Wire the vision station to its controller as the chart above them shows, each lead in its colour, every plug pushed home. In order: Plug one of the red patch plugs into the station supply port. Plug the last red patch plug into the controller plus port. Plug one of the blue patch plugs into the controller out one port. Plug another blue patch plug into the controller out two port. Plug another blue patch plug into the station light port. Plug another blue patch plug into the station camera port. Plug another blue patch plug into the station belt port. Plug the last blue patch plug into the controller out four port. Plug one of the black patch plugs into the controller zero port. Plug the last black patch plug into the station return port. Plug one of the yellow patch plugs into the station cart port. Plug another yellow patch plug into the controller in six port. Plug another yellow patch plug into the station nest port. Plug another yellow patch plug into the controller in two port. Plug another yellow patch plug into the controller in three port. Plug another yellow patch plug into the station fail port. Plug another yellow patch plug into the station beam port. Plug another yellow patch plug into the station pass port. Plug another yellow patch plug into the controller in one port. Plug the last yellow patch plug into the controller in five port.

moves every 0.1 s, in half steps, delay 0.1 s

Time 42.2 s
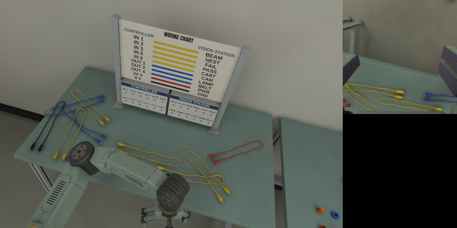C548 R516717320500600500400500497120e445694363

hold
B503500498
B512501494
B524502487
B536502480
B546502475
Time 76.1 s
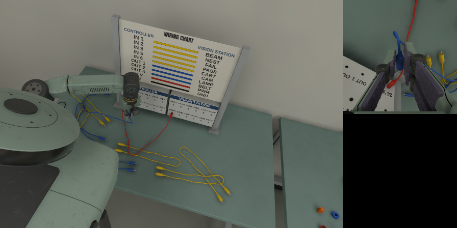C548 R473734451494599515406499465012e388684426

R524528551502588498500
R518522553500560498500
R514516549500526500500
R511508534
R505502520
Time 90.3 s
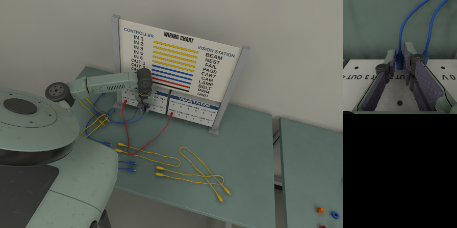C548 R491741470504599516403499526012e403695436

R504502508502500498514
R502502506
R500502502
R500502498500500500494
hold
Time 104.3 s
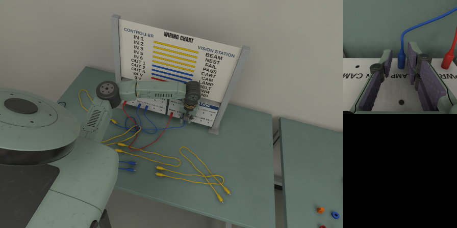C548 R545741456504598517403500526022e453692440

hold
hold
hold
R502500498500500500511
hold
hold
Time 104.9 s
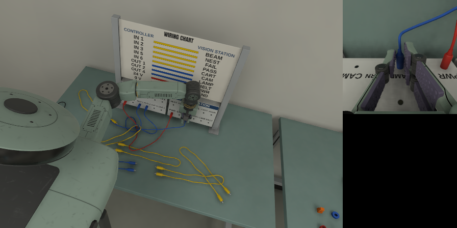C548 R545741456504598517403500525015e453691440

hold
R496490498
R492468492
R466460495
R424470503e426494508
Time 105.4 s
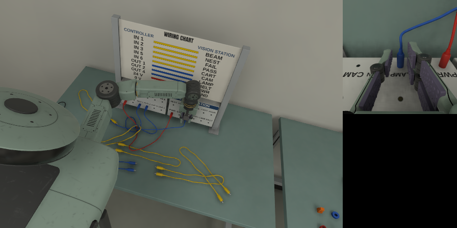C548 R544739455504598517403500526024e452690440

R387488516
R373494522
R367498522498494500500
R363502521498482500500
R359504525498470502500
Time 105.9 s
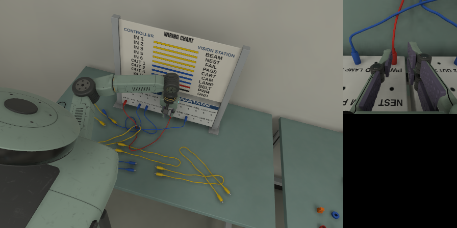C548 R517734458505598517403500524024e426689441

R357504527498462502500
R361502525498458502500e393508462
R365502528500456502500e403510459
R369502530500456502500e413504455
R371502530498456502500e416476443
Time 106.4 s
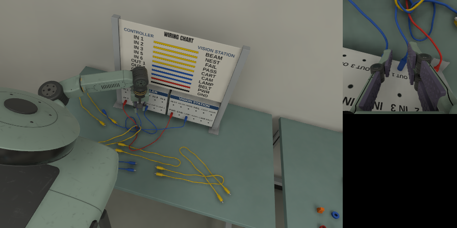C548 R481735465499598518400500491024e396691432

R373506526498458500500e422468437
R381512520500460500500e434486444
R391522516500464502500
R409532515500472502500
R428536514500478502500
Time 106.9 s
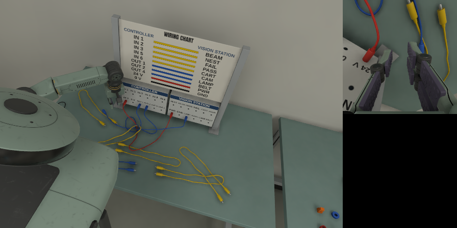C548 R449737472493599515410500456024e376688418

R446532510500484500500
R466520505500490500500
R484508501
hold
hold
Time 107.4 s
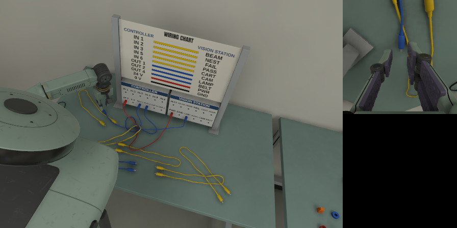C548 R437744474491599514417500444024e369692412

hold
R504516490
R509530480
R509542480500502500500
R505542484
